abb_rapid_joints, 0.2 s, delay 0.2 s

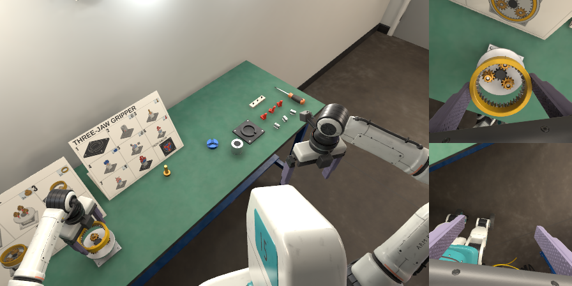R joints -19 137 49 103 137 -96 44, 364 -248 357, 0 0 -100, 0 -100 0, 128. L joints 105 72 -101 91 -85 93 -102, 450 451 131, -1 -1 -100, 86 -51 0, 101. Torso joints 405. Base. Camera -14 138 1103, 61 -16 -78, -25 -97 0
T_ROB_R: MoveAbsJ [-19.4,136.5,49.0,102.9,137.1,-96.4,43.8], vmax, fine, tool0;
T_ROB_R: g_MoveTo 128.0;
T_ROB_L: MoveAbsJ [104.5,72.1,-100.9,91.2,-85.0,93.1,-101.7], vmax, fine, tool0;
T_ROB_L: g_MoveTo 101.4;
Set_torso [404.7];
Set_base [0.0,0.0,0.0];

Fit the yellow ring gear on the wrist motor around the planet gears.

T_ROB_L: MoveAbsJ [101.8,72.5,-101.7,91.7,-86.4,89.8,-102.2], vmax, fine, tool0;
T_ROB_L: g_MoveTo 82.3;
